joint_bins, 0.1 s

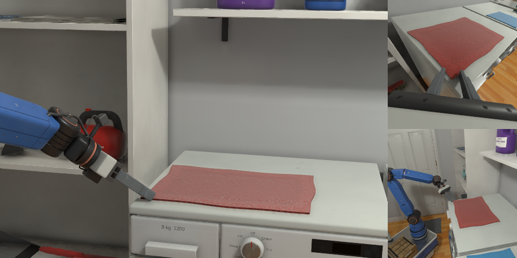R joints 51 -18 127 -54 41 -104, 478 -551 867, -5 -78 -62, -100 6 0, 42. Camera -742 82 1319, 83 -52 -21, -53 -85 1

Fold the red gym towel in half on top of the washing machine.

127 128 129 126 128 130 70
